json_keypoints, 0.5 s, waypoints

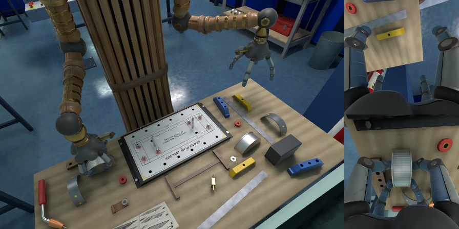R 300 -380 48, 0 0 -100, 67 -74 0, 68, tips 0 -45 178, 43 3 177, 3 43 178, -43 -2 178. L 283 520 174, 0 0 -100, -87 -50 0, 195, tips 0 110 179, 110 0 179, 0 -110 179, -110 0 179. Base. Camera 839 -232 813, -60 28 -75, 48 87 -6
{"right": {"points": [299.7, -379.7, 168.4, 270.1, -347.1, 48.4, 329.1, -412.7, 48.4], "thumb": [0.0, -45.2, 178.1], "index": [43.0, 2.7, 177.3], "middle": [2.8, 42.7, 177.6], "ring": [-43.1, -2.5, 177.7]}, "left": {"points": [282.7, 520.3, 294.2, 189.5, 466.6, 174.0, 376.3, 573.8, 174.3], "thumb": [0.0, 109.8, 178.8], "index": [109.8, 0.0, 178.8], "middle": [0.0, -109.8, 178.8], "ring": [-109.8, 0.0, 178.8]}, "base": [0.0, 0.0, 0.000]}

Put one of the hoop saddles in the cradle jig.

{"right": {"points": [300.7, -380.1, 180.4, 277.8, -354.6, 60.5, 323.2, -404.2, 60.2], "thumb": [0.0, -22.7, 168.6], "index": [14.5, -9.5, 164.3], "middle": [-6.3, 12.7, 164.4], "ring": [-14.1, 7.1, 165.1]}, "left": {"points": [282.7, 520.4, 294.2, 189.5, 466.7, 174.1, 376.3, 574.0, 174.3], "index": [109.9, 0.0, 178.8]}}
